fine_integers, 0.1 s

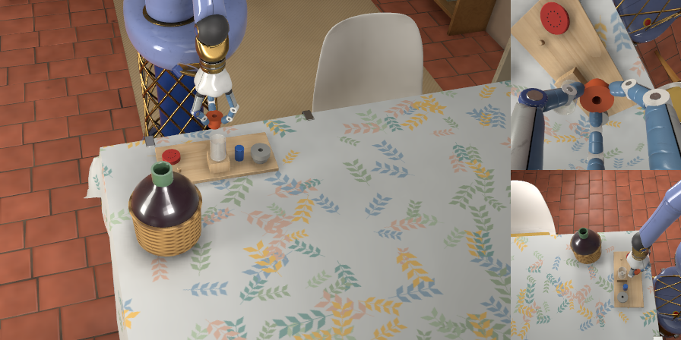R 395 91 127, 0 0 -100, -57 82 0, 36, tips 0 -24 145, 22 14 145, -23 14 146. Camera 1500 37 1084, -69 10 -72, 11 99 3
39542,9073,12661,-9405,29933,-31,3561,0,-2417,14497,2242,1375,14512,-2330,1353,14553

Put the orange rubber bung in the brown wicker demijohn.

39542,9036,15256,-9412,29945,-27,2063,0,182,13095,-1153,-646,12095,1204,-660,12114
